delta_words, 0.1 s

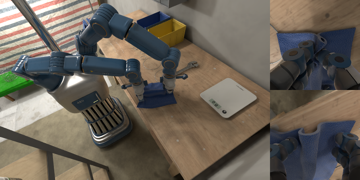R -54 613 441, 7 99 14, -5 -13 99, 60, tips 0 -41 115, 15 42 117, -15 42 117. L 100 596 436, 0 100 3, 5 3 -100, 0, tips 0 11 118, 16 -8 120, -15 -9 120. Camera 642, -12 80 59, 99 14 0

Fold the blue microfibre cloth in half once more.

R right 3 down 3 near 15 tipaway 1 ccw 1 tipright 1 open 3t500497501m500500500 L near 1t500483488i499512494m500513493
